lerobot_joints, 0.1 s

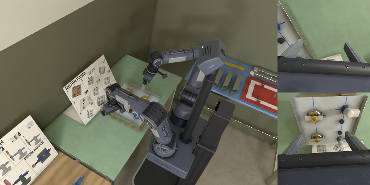R joints -90 9 -50 103 -14 77 39, 329 -55 261, 16 2 -99, -6 100 1, 110. L joints 11 10 23 104 -25 72 -5, 401 226 173, 1 0 -100, 42 91 0, 110. Torso joints 479. Base. Camera -79 997 1296, 28 -65 -70, -87 -48 10
{"right_j1.pos": -89.9, "right_j2.pos": 9.2, "right_j3.pos": -49.6, "right_j4.pos": 102.6, "right_j5.pos": -13.8, "right_j6.pos": 77.1, "right_j7.pos": 39.2, "right_grip.pos": 100, "left_j1.pos": 11.4, "left_j2.pos": 9.7, "left_j3.pos": 22.6, "left_j4.pos": 104.0, "left_j5.pos": -24.7, "left_j6.pos": 71.9, "left_j7.pos": -5.3, "left_grip.pos": 100, "t1.pos": 479.1, "forward.pos": 0.0, "left.pos": 0.0, "turn_left.pos": 0.0}

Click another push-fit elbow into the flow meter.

{"right_j1.pos": -89.6, "right_j2.pos": 9.2, "right_j3.pos": -49.8, "right_j4.pos": 102.4, "right_j5.pos": -13.9, "right_j6.pos": 77.4, "right_j7.pos": 38.9, "right_grip.pos": 100, "left_j1.pos": 11.3, "left_j2.pos": 9.7, "left_j3.pos": 22.6, "left_j4.pos": 104.0, "left_j5.pos": -24.7, "left_j6.pos": 71.9, "left_j7.pos": -5.3, "left_grip.pos": 100, "t1.pos": 479.1, "forward.pos": 0.0, "left.pos": 0.0, "turn_left.pos": 0.0}
